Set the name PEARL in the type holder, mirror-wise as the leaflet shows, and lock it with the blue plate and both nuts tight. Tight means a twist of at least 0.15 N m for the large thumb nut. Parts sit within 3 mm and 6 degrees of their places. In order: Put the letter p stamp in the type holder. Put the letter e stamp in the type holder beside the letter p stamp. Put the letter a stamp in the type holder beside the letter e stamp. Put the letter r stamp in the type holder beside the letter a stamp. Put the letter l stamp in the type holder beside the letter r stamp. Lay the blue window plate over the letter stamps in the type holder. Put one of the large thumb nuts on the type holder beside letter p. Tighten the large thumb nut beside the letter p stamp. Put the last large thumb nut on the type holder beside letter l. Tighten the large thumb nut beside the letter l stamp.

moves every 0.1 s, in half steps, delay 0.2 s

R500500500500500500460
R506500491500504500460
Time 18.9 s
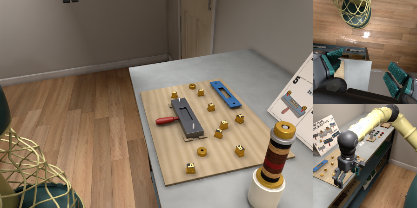C534 R425531478500600500499500600112e439476359

R515500476500508500460
R533500449500516500460
R553500421500524500484
R563498404500530500500
R567498399500534500500
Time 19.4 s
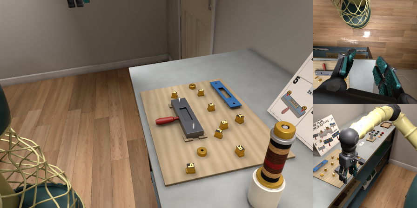C534 R430531470500600500509500600058e440476353

R567498399500534500500
R568500401498534501500
R570502400498534501500
R569506398499534498500
R565520399499534498500
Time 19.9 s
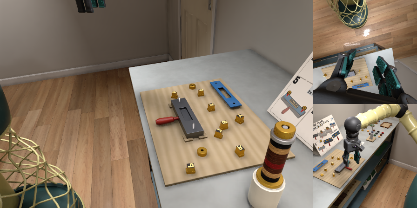C534 R448531443500600500539500592058e438478325

R563542397498534501500
R567560399498534501500
R570570400499534498500
R568572401499534498500
R567572399499532498500
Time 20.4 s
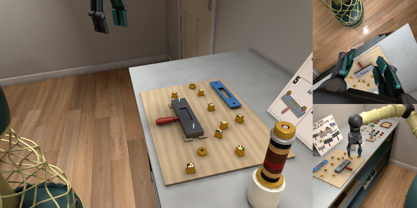C534 R467541415499600500566500575058e434484301

R569572398499532498500
R571572397500534500500
R571574397500534500500
R571574402499534498500e488548450
R568576401497534499500
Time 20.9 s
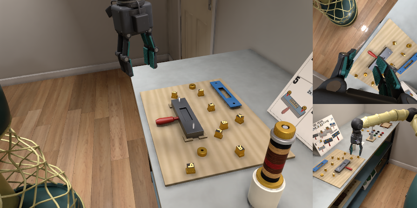C534 R485561387499600500587500550058e430495282

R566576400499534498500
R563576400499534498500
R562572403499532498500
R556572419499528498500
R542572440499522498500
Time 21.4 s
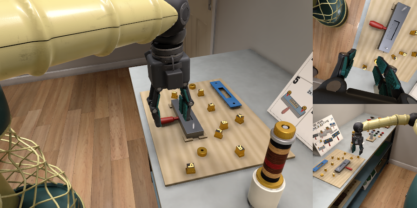C534 R505584356499600500598501517058e425510268

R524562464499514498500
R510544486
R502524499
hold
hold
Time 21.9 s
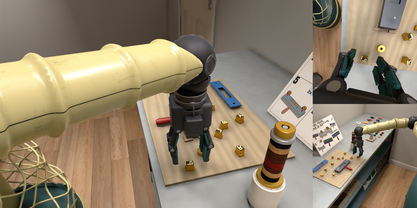C534 R511599347499600500600501506058e426516266

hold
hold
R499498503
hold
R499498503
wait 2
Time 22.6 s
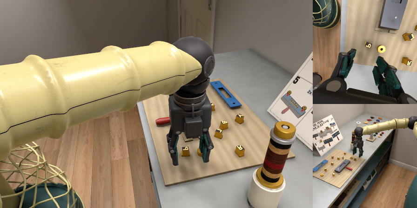C534 R511599347500600500600500506058e426516266

R499500503500500500488
R500500514500502500500e506506506
R498500530500504500500
R494500552500506500500
R492502568500508500500
R494508559500508500500
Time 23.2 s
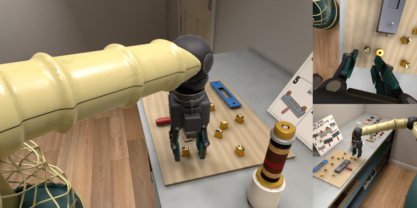C534 R511599351499600500600501504046e427517267

R497514538500506500500
R498510518
hold
hold
hold
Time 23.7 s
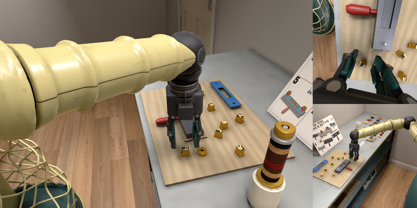C534 R510601362499600500600501499046e433516275

R500502500500500500478
R500504500
R501510502
R501514502
R500518500
R500516500
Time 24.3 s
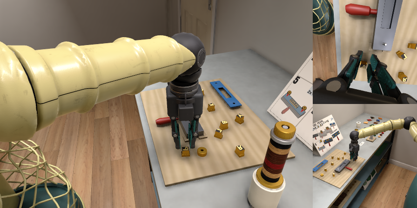C534 R510603363499600500600501499024e433517275

R500512500
R500506500500500500476
hold
hold
hold
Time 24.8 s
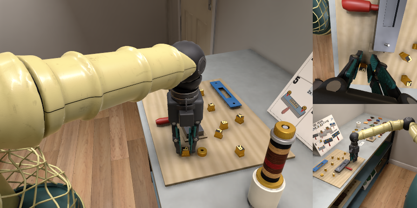C534 R510606362499600500600501499024e433518275

R499496503
R498480501
R498460501
R498442504
R498436511498498501500
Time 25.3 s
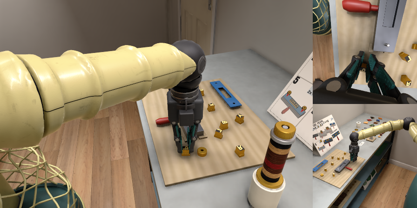C534 R510605362499600500600501499016e433517275

R506454537499492506500
R512480569499488510500e539502558
R519500596498484516500
R521504606498482516500
R516506600498482516500
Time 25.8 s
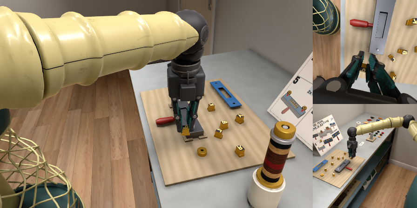C534 R511592370496600500600504504016e436513281

R513510583499484513500
R509518552500490507500
R506526523499496503500
R501516504
R498506501
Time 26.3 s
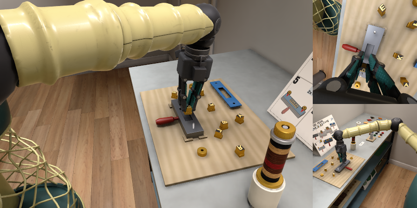C534 R515595393483598497597518518016e449517305

hold
hold
hold
hold
hold
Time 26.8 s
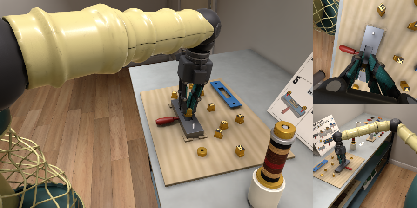C534 R516598394482598497597518519016e449518306

R499498498
hold
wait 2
R502506499
R501512497
R501512497
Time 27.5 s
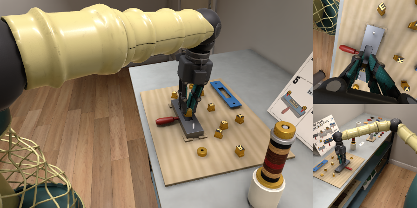C534 R516597394482598497597518519016e449518305

R501508502
R504504502501500497500
R506502501499500496500
R502504499502500489500
R499506498505500479500
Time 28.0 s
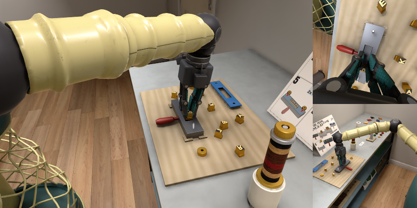C534 R516600393483599497597517519016e450519305

R498508494506498477500
R497506492504500481500
R499506496502500489500
hold
hold
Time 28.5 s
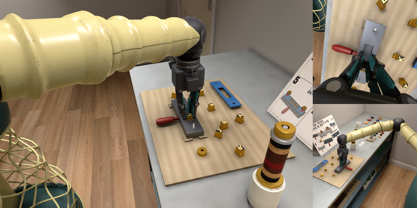C534 R515602392499600500598501519016e446517299

R502500499
hold
hold
R502500499499500498515
R501500497499500498508
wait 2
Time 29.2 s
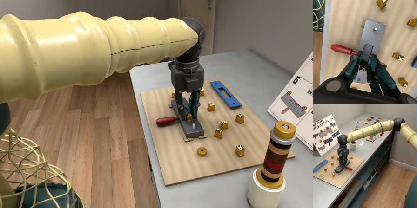C534 R515602392500600500598500519030e446517298

R498490501
R498474501
R498462508500504500522
R496464522500508500500
R495476547500520500500
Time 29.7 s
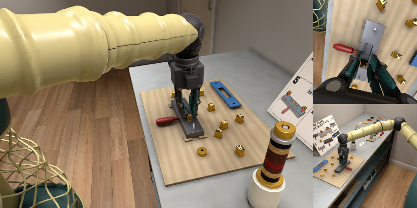C534 R515598392500600500598500519024e445516297

R494488577500534500500
R489496602500544500500
R488498614500550500500
R489506613500552500500
R487522603500548500500
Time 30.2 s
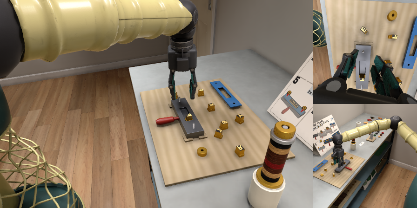C534 R513594411500600500600500490046e449511309

R490532579500538500500
R493532551502524499500
R495522525502510499500
hold
hold
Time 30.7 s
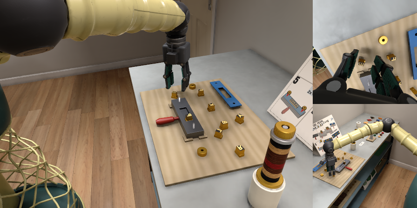C534 R511600432500600500590500457046e454511330

hold
hold
R498508501500496500482
R496516501500492500500
R496522501500492500500
R497520499
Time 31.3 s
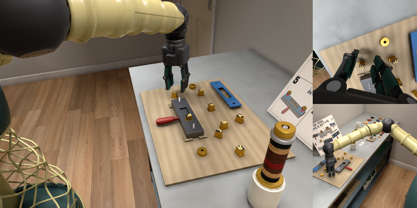C534 R510602433500600500591500459028e454513331

R500516500
R500508500500500500472
hold
hold
hold
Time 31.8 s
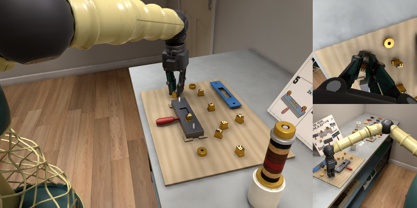C534 R510606433500600500592500461016e455515331

R501496502
R501478502
R500456500
R499440496500498500500
R498438487501492502500
R507456457502478506500
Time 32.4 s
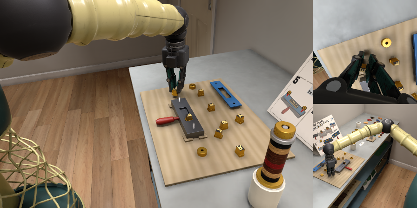C534 R510600433500600500592500461016e454511330

R514482423502464511500
R515498396503452515500
R512500386502446518500
R511506391500450517500
R510516407497456514500
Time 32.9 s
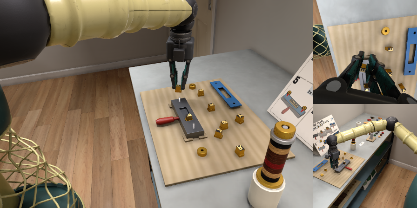C534 R513592414491600501599509491016e451513314

R509526441497470509500
R507528474498486504500
R503520493498496501500
hold
hold
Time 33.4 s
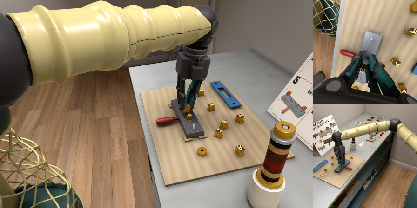C534 R515598397483598497597518519016e450518307

hold
R500504500
R500510500
R500512500
R501510502e503512501
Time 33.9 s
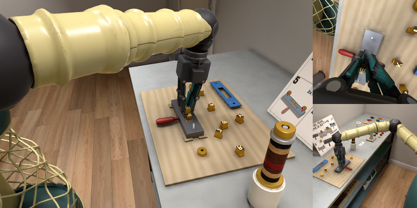C534 R515598397483598497597518519016e450519307

R504506502
R506502501501500497500
R500502500501500487500
R498506497504500478500
R497508495506500477500
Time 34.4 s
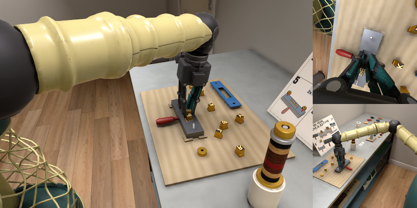C534 R515601397484599497597516518016e451521307

R496506493505500482500
R497504495502500489500
R499504498
hold
hold
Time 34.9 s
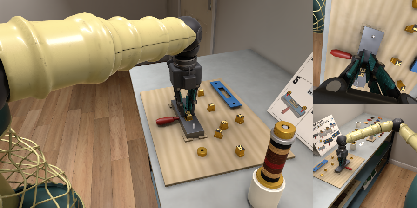C534 R514602396500600500598500519016e447518299

R500500500
hold
hold
hold
R500500500
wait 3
R500500500500500500514
R500500500500500500508
hold
hold
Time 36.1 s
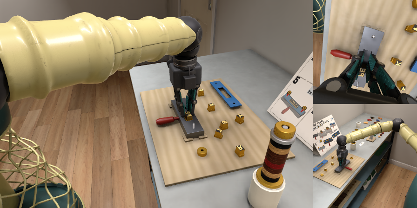C534 R514602396500600500598500519017e447518300

R498494501
R497478499
R501466497500502500522
R516464494500514500500
R535474491498532501500
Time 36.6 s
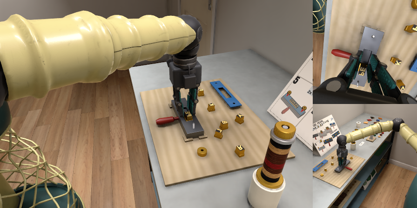C534 R514600396500600500598500519024e447517299

R561486483498556501500
R581496477500576500500
R593500474500586500500
R598504473499588498500
R594512475499584498500
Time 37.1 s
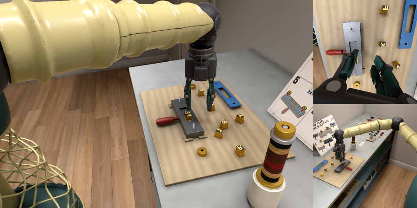C534 R527594392499600500598501479046e448515304

R582520479501576497500
R558528483501556497500
R534530489499532498500
R515518497499514498500
hold
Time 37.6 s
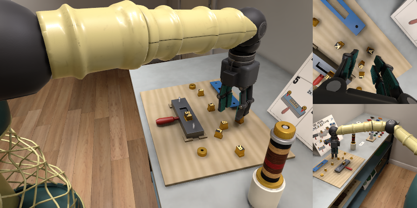C534 R549598385499600501560501420046e453520316

hold
hold
R500510500499500498478
R500518500
R498522501
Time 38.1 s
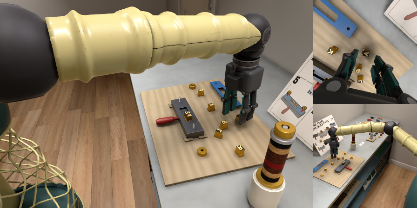C534 R551601385499600500555501417046e454521318

R500520500
R499514498
R497506499500500500476
hold
hold
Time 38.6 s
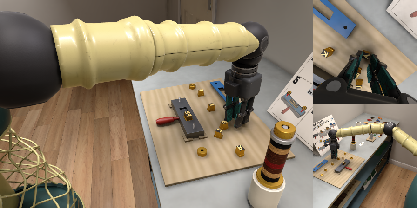C534 R551606385500600500555500417024e454524318

hold
R500496500
R500478500
R499458503500502500500
R493440504500510500500
R485438510497524499500
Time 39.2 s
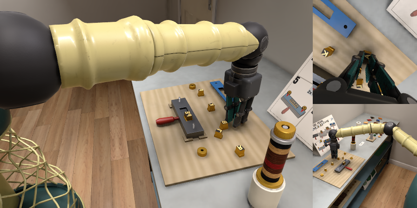C534 R551604385500600500555500417016e454523317

R470458516496548498500e487444502
R454486521494570499500e487448502
R445496522493582500500
R442496522493588500500
R441498523492590503500
